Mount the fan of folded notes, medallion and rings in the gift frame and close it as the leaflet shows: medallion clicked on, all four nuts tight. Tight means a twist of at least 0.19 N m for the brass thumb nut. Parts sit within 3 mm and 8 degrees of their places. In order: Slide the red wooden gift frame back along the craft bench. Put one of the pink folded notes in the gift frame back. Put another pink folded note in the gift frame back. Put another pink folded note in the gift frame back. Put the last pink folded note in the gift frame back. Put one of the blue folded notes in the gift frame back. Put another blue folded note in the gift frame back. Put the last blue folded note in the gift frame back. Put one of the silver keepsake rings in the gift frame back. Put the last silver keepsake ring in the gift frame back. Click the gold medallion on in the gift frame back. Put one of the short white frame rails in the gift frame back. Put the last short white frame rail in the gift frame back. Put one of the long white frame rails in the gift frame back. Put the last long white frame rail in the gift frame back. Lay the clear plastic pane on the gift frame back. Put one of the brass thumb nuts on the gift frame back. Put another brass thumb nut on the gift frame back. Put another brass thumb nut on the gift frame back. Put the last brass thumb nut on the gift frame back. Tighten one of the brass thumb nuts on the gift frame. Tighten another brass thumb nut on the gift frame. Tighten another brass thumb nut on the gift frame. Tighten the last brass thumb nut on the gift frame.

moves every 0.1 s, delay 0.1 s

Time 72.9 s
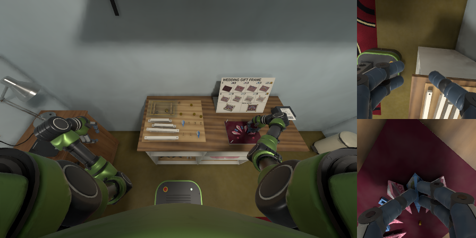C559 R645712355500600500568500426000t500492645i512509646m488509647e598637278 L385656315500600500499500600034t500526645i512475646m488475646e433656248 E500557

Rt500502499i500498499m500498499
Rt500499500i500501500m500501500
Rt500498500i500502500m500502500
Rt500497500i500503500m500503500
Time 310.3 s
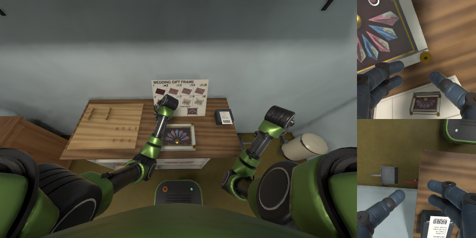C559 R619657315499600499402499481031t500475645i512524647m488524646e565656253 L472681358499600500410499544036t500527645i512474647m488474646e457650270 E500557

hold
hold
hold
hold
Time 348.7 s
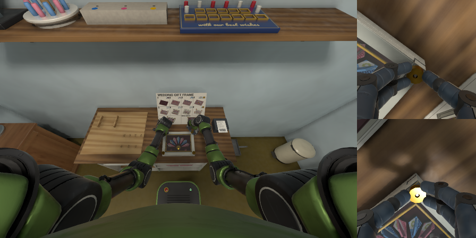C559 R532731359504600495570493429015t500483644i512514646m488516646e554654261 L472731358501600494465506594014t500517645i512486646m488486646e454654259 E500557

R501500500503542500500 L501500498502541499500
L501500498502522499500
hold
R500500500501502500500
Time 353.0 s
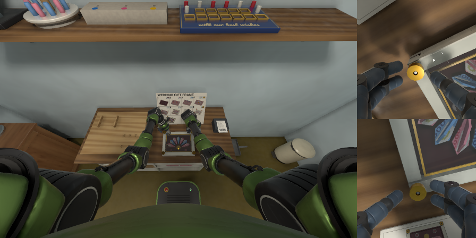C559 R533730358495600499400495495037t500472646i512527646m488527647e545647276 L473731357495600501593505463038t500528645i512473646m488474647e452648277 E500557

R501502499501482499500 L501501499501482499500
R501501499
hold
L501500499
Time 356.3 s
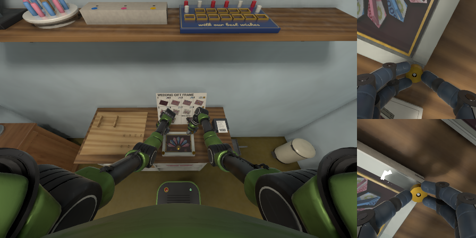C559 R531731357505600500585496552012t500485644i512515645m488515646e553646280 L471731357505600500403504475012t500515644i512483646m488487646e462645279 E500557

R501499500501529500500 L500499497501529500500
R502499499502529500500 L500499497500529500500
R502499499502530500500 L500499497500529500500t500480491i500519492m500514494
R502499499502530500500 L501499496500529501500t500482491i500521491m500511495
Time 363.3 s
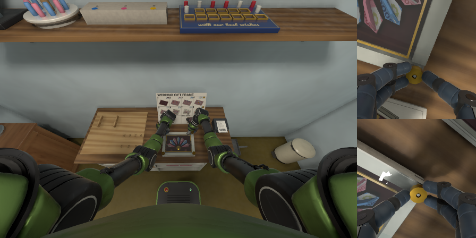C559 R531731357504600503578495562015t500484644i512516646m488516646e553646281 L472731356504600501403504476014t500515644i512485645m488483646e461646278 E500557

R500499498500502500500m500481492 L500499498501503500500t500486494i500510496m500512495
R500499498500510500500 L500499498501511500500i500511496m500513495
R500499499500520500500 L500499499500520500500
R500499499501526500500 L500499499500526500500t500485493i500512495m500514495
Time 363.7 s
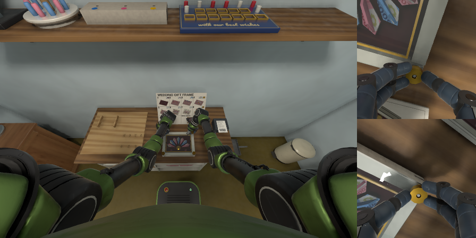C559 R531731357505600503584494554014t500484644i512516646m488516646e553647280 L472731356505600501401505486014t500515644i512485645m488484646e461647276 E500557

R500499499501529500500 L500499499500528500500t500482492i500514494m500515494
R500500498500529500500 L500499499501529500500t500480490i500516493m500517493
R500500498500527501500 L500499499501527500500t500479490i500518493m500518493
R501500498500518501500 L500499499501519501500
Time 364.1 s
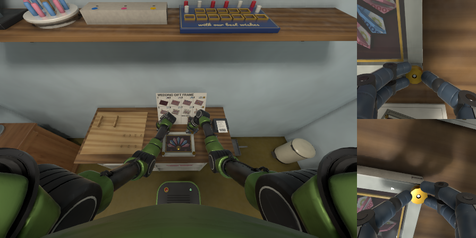C559 R531731358506600501597494522012t500486643i512513645m488517646e554649275 L472731357505600499402505519014t500515644i512484646m488484646e460649271 E500557

R501499497i500486494m500479491
hold
hold
hold
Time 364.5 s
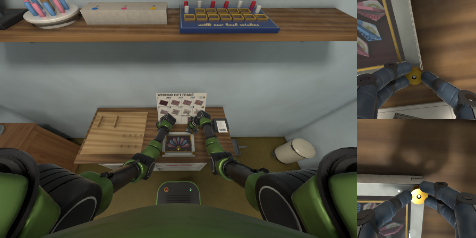C559 R531731358505600501599495515012t500486643i512513645m488517646e554650274 L471731357504600499404504527013t500515644i512486645m488483646e459650270 E500557

R501500497501508500500 L501499500501508500500
R501500497501516500500 L501499500501516500500
R500500498500521501500 L501499500501521500500i500514493m500520491
R500500498500521501500 L501499500500521500500
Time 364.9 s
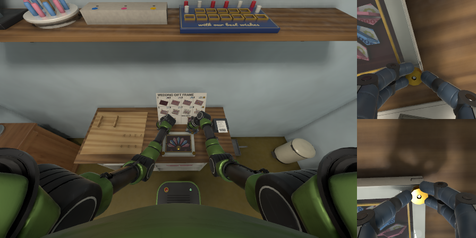C559 R531731358505600501600495501012t500486643i512512645m488518646e555651271 L472731357504600499409504540012t500515644i512489644m488483646e459651268 E500557

R500500497500515500500 L501499500500515500500i500511495
R500500496500508500500t500519491i500489495m500476489
hold
hold
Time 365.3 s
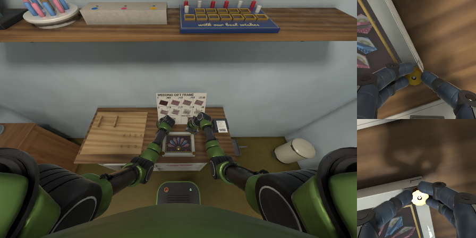C559 R531731358505600500599495488011t500486643i512510644m488519647e555651269 L471731357504600498415504552012t500515644i512488645m488483646e458652266 E500557

hold
Rt500510496i500496498m500487495 Lt500489496i500506498m500511497
Rt500501500i500501500m500499500 Lt500501500i500501500m500501500
Rt500499500i500502500m500501500 Lt500501500i500499500m500499500
Rt500497500i500502500m500502500 Lt500502500i500498500m500497500
Rt500496500i500503500m500503500 L500500498t500503500i500497500m500496500
Rt500491500i500511500m500507499 Lt500508500i500490500m500492499
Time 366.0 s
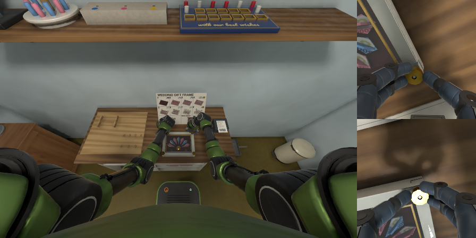C559 R531731358505600500599495488017t500484644i512513645m488522647e555651269 L472731357504600498415504552018t500518644i512485645m488480647e458652266 E500557

Rt500491501i500515501 Lt500510501i500487501m500493500
Rt500492501i500515501m500503500 Lt500507501m500496500
R500500498t500495501i500508501 Lt500504501i500495501
Ri500501501
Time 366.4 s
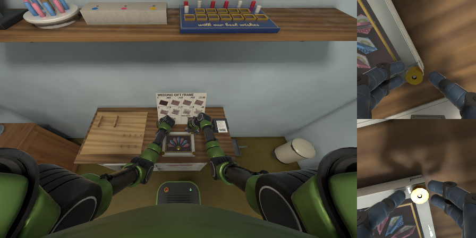C559 R531731358505600500599495488036t500474645i512528646m488527647e555652269 L472731357504600498415504552036t500527645i512473646m488474646e458652266 E500557

R500497498500488500500 L500497498500488500500
R500490496500466500500 L500491496501466499500
R500484496500446500500 L500485496501447500500
R500481497499436501500 L500481496500437500500
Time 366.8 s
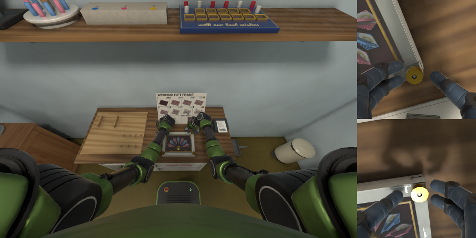C559 R531729358505600501599495511038t500472645i512527647m488527647e554650273 L472729357505600500405505531037t500528646i512473647m488474646e459651269 E500557

R500481496499433501500 L500480497500433500500
R500480497499433500500 L500480496500433500500
R501483496504433499500 L500484496503434497500
R501490495512435497500 L499490495511435492500
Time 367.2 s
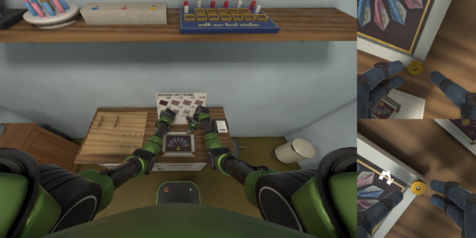C559 R531723357502600505562494578038t500472645i512527647m488527647e551646281 L472723356504600505411506455037t500528646i512473647m488474646e460647277 E500557

R501495495515441497500 L499495495514441490500
R501499495512450497500 L499498494510450491500
R501499497507457496500 L501499496505457492500
R501501498504461495500 L501501498502461493500
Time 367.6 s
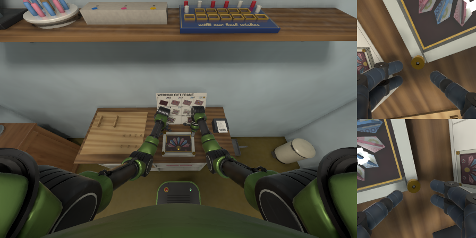C559 R532721357496598520498480598038t500472645i512527647m488527647e550649275 L472721356505597522461522411037t500528646i512473647m488474646e456650273 E500557

R501501500500457494500 L502501500497457494500
R501501501493448492500 L502500501490447495500
R501499501489440491500 L502499501485439496500
R501499500488437491500 L501499500484436497500
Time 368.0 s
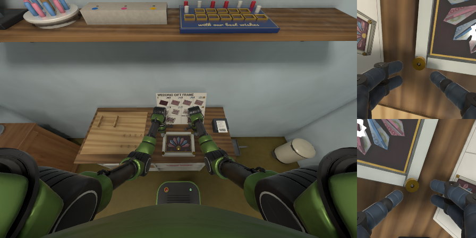C559 R532721357493599515445483582038t500472645i512527647m488527647e547647278 L472721356500598518516518403037t500528646i512473647m488474646e454648277 E500557

R501499499491435493500 L501499499487436497500
R501499498495434495500 L501499498493435497500
R501499498498433497500 L501500497497434498500
R501500498500433499500 L501500498500433499500
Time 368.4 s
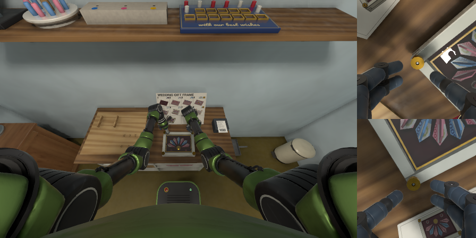C559 R532721357495600500402495519038t500472645i512527647m488527647e545648274 L473721356495600502581505442037t500528646i512473647m488474646e452648275 E500557

R501500499501433500500 L501500499500433500500
R501500500501433500500 L501500500501433500500
R501501500501433500500 L501500500501433500500
R500501500501433500500 L500501500501433500500
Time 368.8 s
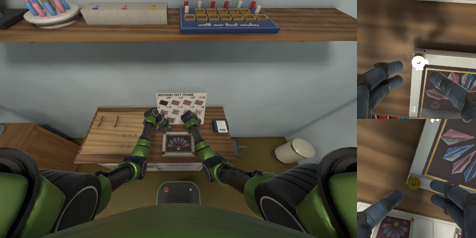C559 R532721358497600496419495442038t500472645i512527647m488527647e549653264 L473721357495600497598505519037t500528646i512473647m488474646e450653265 E500557

R500501499501434501500 L500500499501434500500
R500500499501436501500 L500500499502436500500
R500500499502445501500 L501500500502445501500
R500500500502465501500 L501500501502465501500
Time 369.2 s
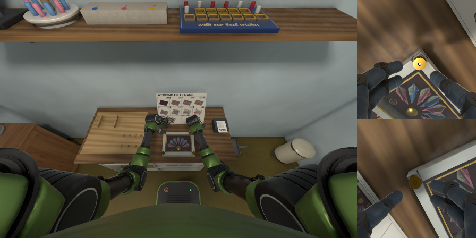C559 R532721358501600494484494401038t500472645i512527647m488527647e552655257 L472721357499600494556505583037t500528646i512473647m488474646e451655256 E500557

R500500500 L501500500
hold
hold
hold
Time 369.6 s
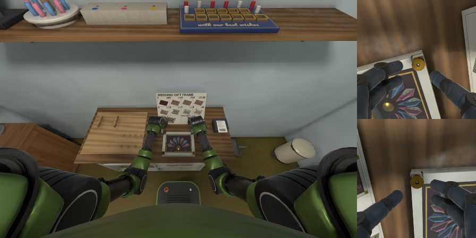C559 R531721358501600496506496400038t500472645i512527647m488527647e553655256 L472721357499600495536505593037t500528646i512473647m488474646e451655255 E500557

hold
hold
R501500497 L500500497
L500500497
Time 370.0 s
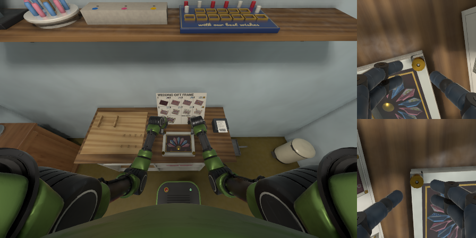C559 R531721358501600496505496400038t500472645i512527647m488527647e553655256 L472721357499600496537504593037t500528646i512473647m488474646e451655255 E500557

hold
hold
R500488499 L501488498
R500478499 L501478498
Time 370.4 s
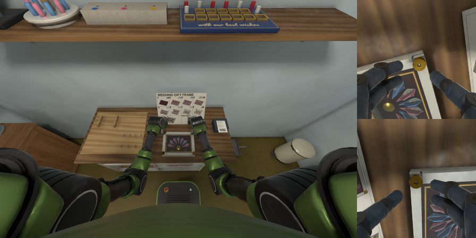C559 R532721358501600496505496400038t500472645i512527647m488527647e553655256 L472720357499600495537504593037t500528646i512473647m488474646e451656255 E500557

R500479499 L501479498
hold
hold
hold
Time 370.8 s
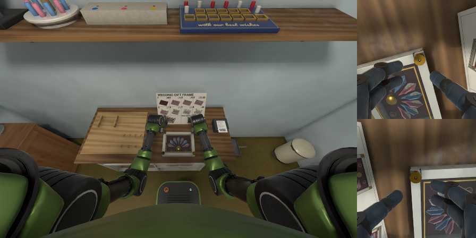C559 R531715358501600496505496400038t500472645i512527647m488527647e553655256 L472714357499600496537504593037t500528646i512473647m488474646e451656254 E500557

L500500499
hold
hold
hold
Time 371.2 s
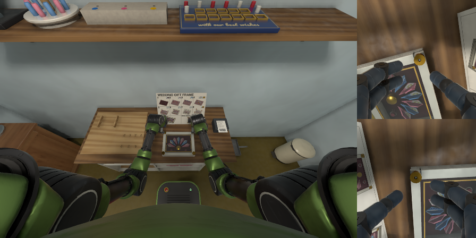C559 R531715358501600496505496400038t500472645i512527647m488527647e553655255 L472714357499600496537504593037t500528646i512473647m488474646e451656254 E500557

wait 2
B496500500
B486500500
B471500500
R500498494 B458500501
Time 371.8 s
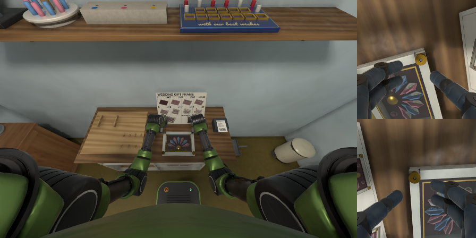C559 R531716356501600495505495400038t500472645i512527647m488527647e553655248 L472715354499600495537505593037t500528646i512473647m488474646e451656247 E500557

B449500501
B444500501
B444500501
B449500501
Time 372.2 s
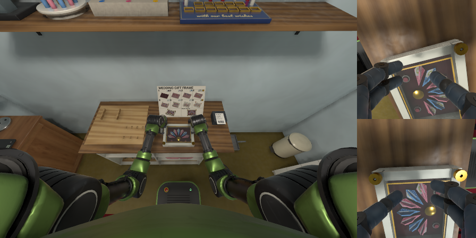C559 R531714357501600496505496400038t500472645i512527647m488527647e553656252 L472714356499600496537504593037t500528646i512473647m488474646e451656251 E500557

B458500500
B471500500
B486500500
hold
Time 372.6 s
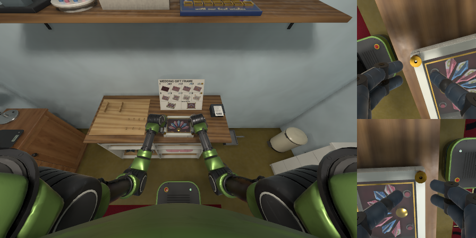C558 R531715359501600496505496400038t500472645i512527647m488527647e553655257 L472714358499600496537504593037t500528646i512473647m488474646e451656256 E500557

hold
hold
R500499496
hold
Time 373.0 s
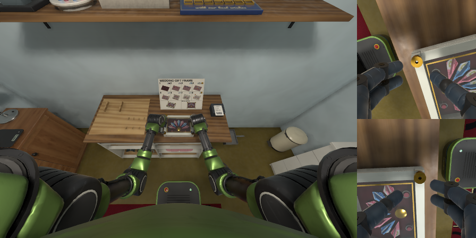C559 R531715357501600495505495400038t500472645i512527647m488527647e553655253 L472715355499600495537505593037t500528646i512473647m488474646e451656252 E500557

hold
hold
hold
hold
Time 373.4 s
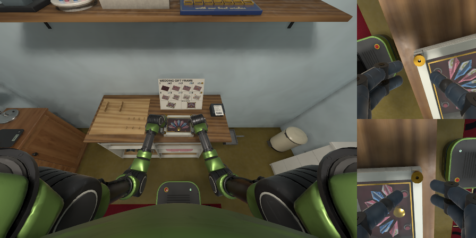C559 R531715358501600496505496400038t500472645i512527647m488527647e553656255 L472714356499600496537504593037t500528646i512473647m488474646e451656254 E500557

hold
hold
hold
R499505497500501500500 L499505499
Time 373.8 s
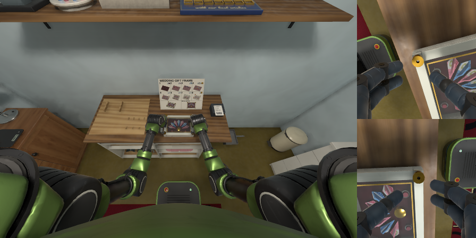C559 R531715357501600496505496400038t500472645i512527647m488527647e553656254 L472714356499600495537505593037t500528646i512473647m488474646e451656252 E500557

R499511497500502500500 L498511501
R499517498500503501500 L498518502500501501500
R499518499500504501500 L499520501
R500513499 L500515499
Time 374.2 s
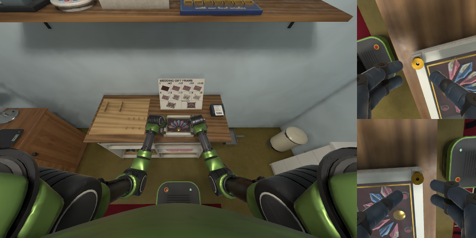C559 R531719357500600495503495400038t500472645i512527647m488527647e553655255 L471718357499600495537505593037t500528646i512473647m488474646e451655254 E500557

hold
L500502498501500500500
hold
hold
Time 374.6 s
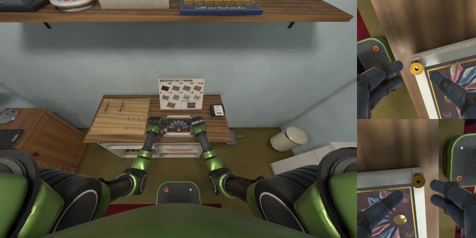C559 R531721357500600495501495400038t500472645i512527647m488527647e553655254 L471721357498600496537505593037t500528646i512473647m488474646e451656254 E500557

R502511497501496499500 L502511498501497499500
R505521497501493499500 L504521498501493499500
R505525496 L504525497
R503521497500496500500 L503521497
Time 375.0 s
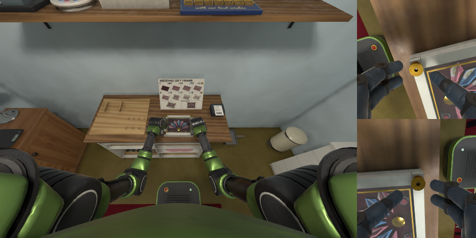C559 R532725357501600496506496400038t500472645i512527647m488527647e553655254 L472725356499600496533504594037t500528646i512473647m488474646e451655254 E500557

R501513497 L501513498
hold
hold
hold
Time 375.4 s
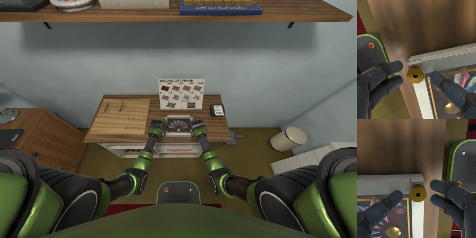C559 R532730356501600496508496400038t500472645i512527647m488527647e553655254 L473730356499600497532504595037t500528646i512473647m488474646e451655254 E500557

R500500499
hold
hold
L500501499
hold
hold
L500500499
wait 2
Rt500507501i500491500m500491500 Lt500491500i500508500m500508500
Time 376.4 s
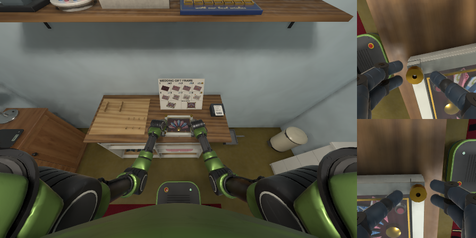C559 R532729356501600496508496400038t500472645i512527647m488527647e553655255 L473730357499600497532503595037t500528646i512473647m488474646e451655255 E500557

Rt500511501i500488500m500488500 Lt500488500i500512500m500512500
Rt500511500i500487500m500488500 Lt500488500i500512500m500512500
Rt500503499i500497499m500497499 Lt500497499i500503499m500502499
Rt500505498i500495498m500495498 Lt500495497i500503498m500504498
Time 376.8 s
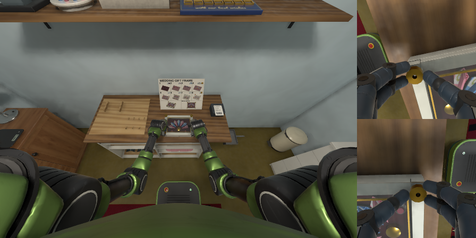C559 R532729356501600496508496400018t500482646i512517647m488517647e553655255 L473730357499600497532503595018t500517646i512483647m488482647e451655255 E500557

Rt500510496i500492497m500492497 Lt500490495i500506497m500508496
Rt500512496i500491497m500490497 Lt500489495i500507497m500509497
Rt500511496 Lt500493498i500504499m500507498
R500500498500510500500t500511496i500491497m500490497 L500499498500509500500t500494498
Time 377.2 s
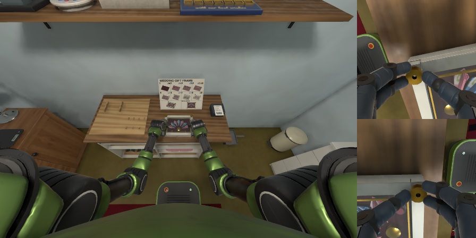C559 R532730356501600496508496400015t500484645i512516646m488516646e553655254 L473730356499600497532504595016t500516644i512484645m488482646e451655254 E500557

R501500498500528500500 L501499497500527500500
R501500498500544500500 L501500497500544500500
R501500498500557500500 L501500497500557500500t500492498i500504499
R501500498500565499500 L501500497500565500500t500491497i500505499m500507498
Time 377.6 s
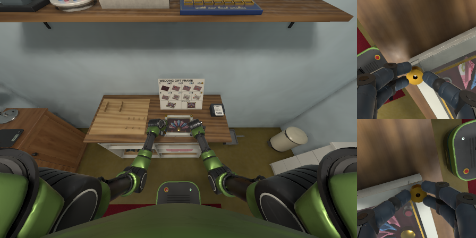C559 R533730356499600495474495404014t500484645i512515646m488516646e552655256 L473730356497600497562504579016t500517645i512485645m488483646e451655256 E500557

R501500498501569499500 L501500497500570499500t500489496i500505498m500508498
R501500497501571499500 L501500496500572499500t500488495i500505498
R501500497500572499500 L500500496499572499500
R501499497500572499500 L499499495499572499500m500508497
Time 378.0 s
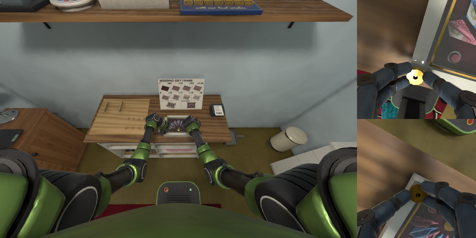C559 R533730356495600498407495464014t500484645i512515646m488516646e547651267 L473730356495600501600505497015t500517645i512486645m488484646e450651269 E500557

R500499497499572499500 L499499495498572499500t500489496
R500499496499571499500 L498499494498572500500
R500499496499571500500 L498498494498572500500
R500499496499571500500 L497498494499571500500
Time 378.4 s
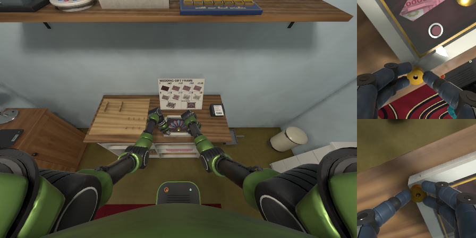C559 R533730355496600502412496547014t500484645i512515646m488515646e544645280 L473730356498600504563504422015t500517645i512486645m488484646e453645282 E500557

R500498496499572500500 L496498494499571501500
R500498496499572500500 L496498495499572501500
R499498497499572501500 L496498496499572502500
R499498497500572501500 L496497498500572501500
